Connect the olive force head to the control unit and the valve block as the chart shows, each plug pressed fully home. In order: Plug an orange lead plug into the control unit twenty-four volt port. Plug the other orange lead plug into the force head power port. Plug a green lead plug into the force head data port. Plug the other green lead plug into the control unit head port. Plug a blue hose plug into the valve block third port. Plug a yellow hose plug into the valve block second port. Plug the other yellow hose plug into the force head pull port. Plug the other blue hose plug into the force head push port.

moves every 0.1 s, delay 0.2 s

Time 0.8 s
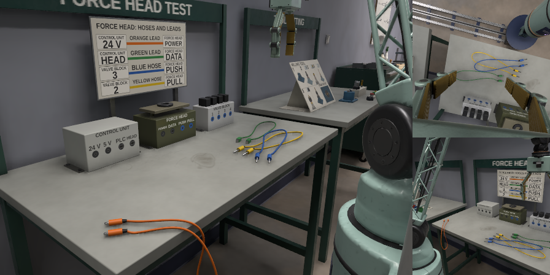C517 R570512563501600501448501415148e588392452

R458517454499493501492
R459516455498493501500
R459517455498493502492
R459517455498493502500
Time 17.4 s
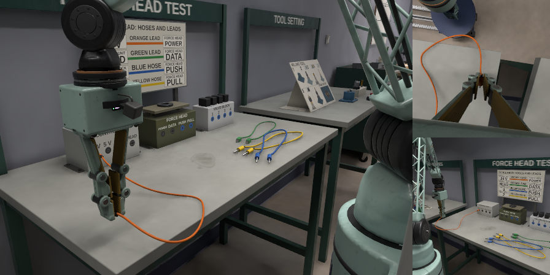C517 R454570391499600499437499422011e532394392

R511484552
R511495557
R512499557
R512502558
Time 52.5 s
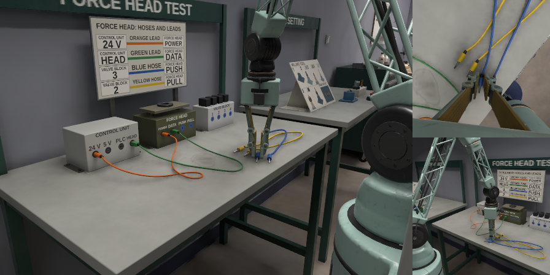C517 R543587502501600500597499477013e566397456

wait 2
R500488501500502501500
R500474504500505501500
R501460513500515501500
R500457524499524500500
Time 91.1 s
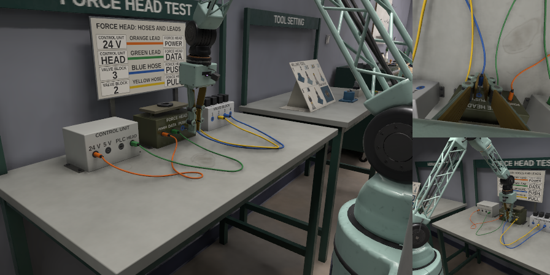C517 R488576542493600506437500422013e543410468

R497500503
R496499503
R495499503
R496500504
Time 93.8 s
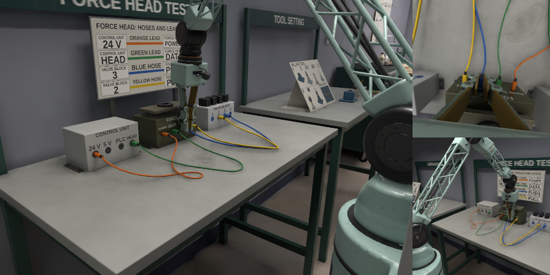C517 R481577548493600506437500422013e539414472

hold
R500500500500500500500
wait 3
R500500500500500500517
hold
hold
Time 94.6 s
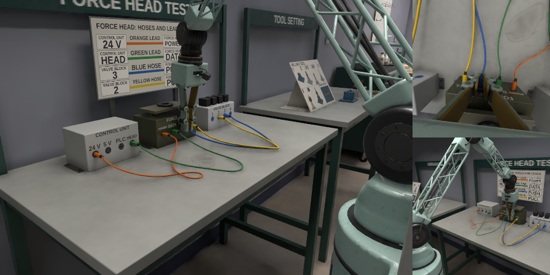C517 R481577548493600506437500422013e539414472

hold
hold
hold
R500498499
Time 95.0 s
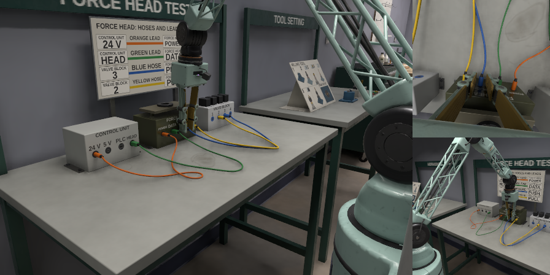C517 R481577548493600506437500422031e539414472

R501488498
R504476496499500500500
R508461493499500499503
R513453490499500499508
R519449485498500498500
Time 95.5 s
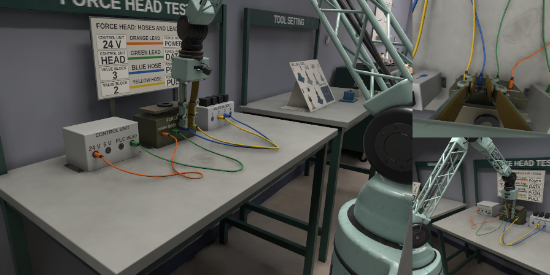C517 R482568546493600506437500422031e543410467

R525452481497500497513
R528457477496500496500
R531460475496500496505
R528468479496500496500
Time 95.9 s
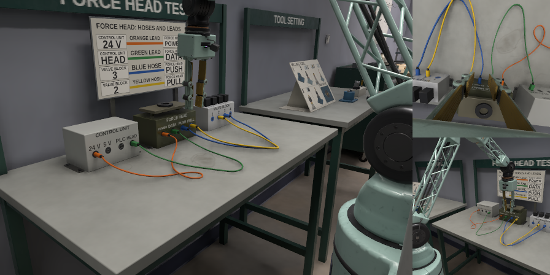C517 R490550540495600504437500422046e550402458

R523474483
R515483488497500497500
R510488492
R505495497
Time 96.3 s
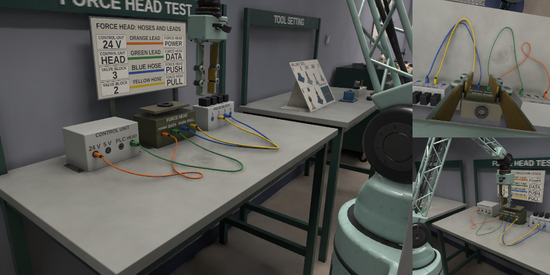C517 R501536531498600501437500422051e561394445

hold
hold
R500501500499500499500
hold
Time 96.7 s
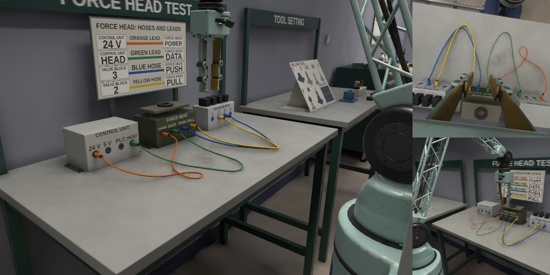C517 R502535530499600500437500422051e562393445

hold
hold
hold
hold
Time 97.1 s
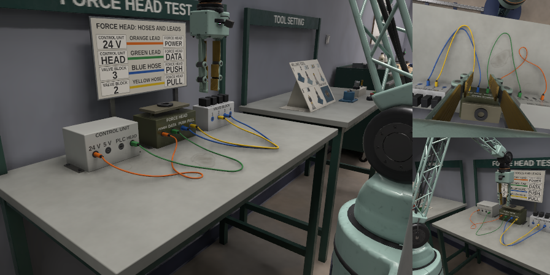C517 R503535530500600499437499422051e561394445

hold
hold
hold
hold
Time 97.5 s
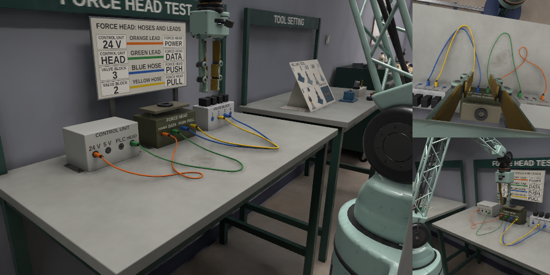C517 R502535530500600499437499422051e561394445

hold
hold
hold
hold
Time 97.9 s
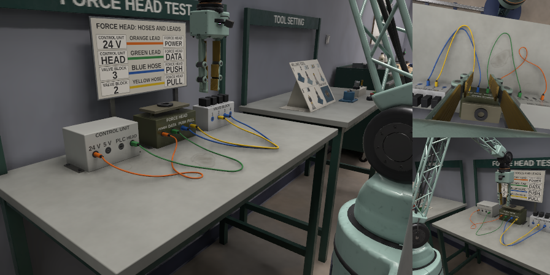C517 R502535530500600499437499422051e561394445

done
